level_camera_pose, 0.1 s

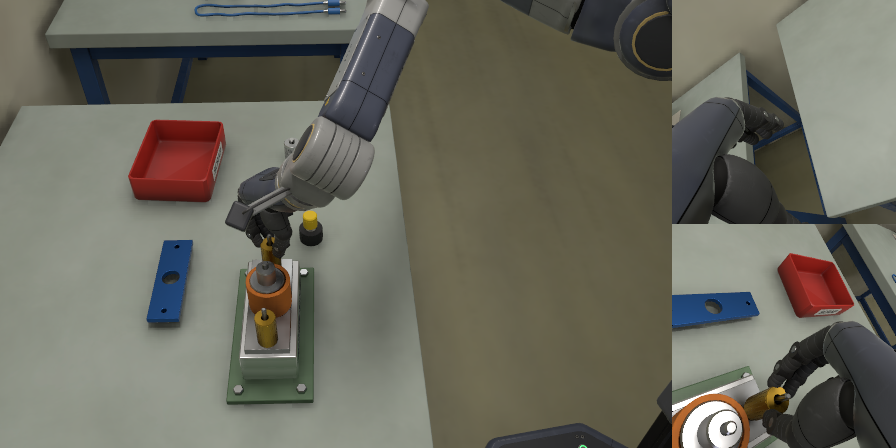R -92 642 599, 0 100 1, -65 0 76, 16, tips 15 29 124, 24 60 125, 7 60 125, -9 41 57, -21 40 52. L 115 484 78, 0 100 0, 98 0 18, 96, tips 15 12 123, 21 -106 124, 4 -106 125, -13 -107 122, -28 -104 102. Base. Camera 760, -1 71 70, 100 1 0
R477660400500600501435500576016t500500500i500500500m500500500r500500500l500500500 L529621269500600500598500518096t500500500i500500500m500500500r500500500l500500500 B500500500

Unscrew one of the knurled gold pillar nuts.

R477661400500600500427500568001t503529488i497484494m499486493r499500500
